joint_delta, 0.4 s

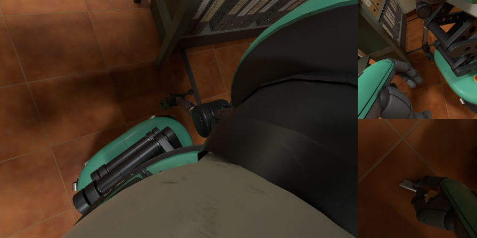R joints 22 3 20 32 20 -20 152, 278 -332 54, 67 -11 -74, -73 12 -68, 0, tips 33 78 94, 37 110 121, 5 40 64, -9 38 59, -22 37 54. L joints 84 119 -59 144 138 -70 -72, 309 260 683, -18 0 -98, 2 100 0, 49, tips 15 -15 124, 24 -79 125, 7 -79 125, -10 -40 66, -21 -39 59. Torso joints 5. Base. Head -40 62. Camera 246 -42 948, -14 -30 -94, -55 -77 33

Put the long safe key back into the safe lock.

R513506499485507503493500t500500500i492501501m500500500r500500500l500500500 L499499500500499500500500t500499500i500500500m500500500r500499499l500500500 E499500
